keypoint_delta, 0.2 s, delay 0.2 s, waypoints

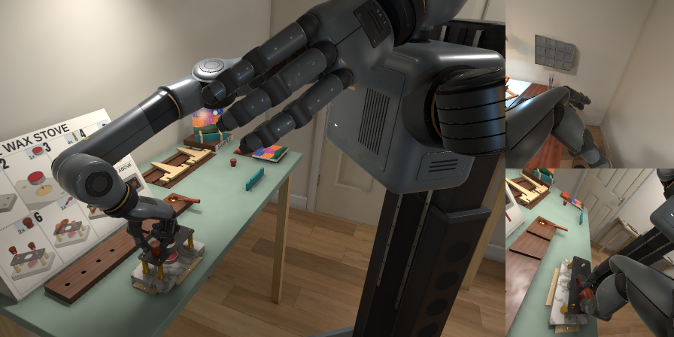R -191 471 581, 0 100 0, 75 0 66, 16, tips 17 29 123, 25 62 125, 6 61 125, -13 42 56. L -4 78 314, -78 61 14, 22 5 97, 96, tips 17 13 122, 29 -106 123, 6 -107 125, -18 -107 121. Base. Camera 563, 1 45 89, 100 -3 0

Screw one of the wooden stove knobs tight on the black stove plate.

R499501501506500527493500472t502510497i499494498m500495498r500500500 L500499500500501500501501500t500500500i500500500m500500500r500500500 B501500500
